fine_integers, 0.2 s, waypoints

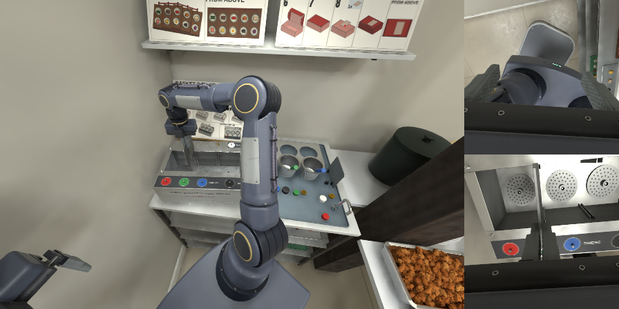R 515 -296 260, -1 0 -100, -76 -65 0, 2. L 251 157 381, 0 0 -100, 34 -94 0, 110. Base. Head -47 48. Camera 26 -58 764, 45 -49 -74, -73 -68 0
51542,-29563,25979,28565,-13069,-169,234,25100,15676,38114,30936,5391,28,11000,0,0,0,-8195,8394

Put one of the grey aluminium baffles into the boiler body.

51524,-29594,25603,28677,-12969,-439,5,25114,15672,38112,30931,5391,36,11000,4,-1,2,-8192,8394
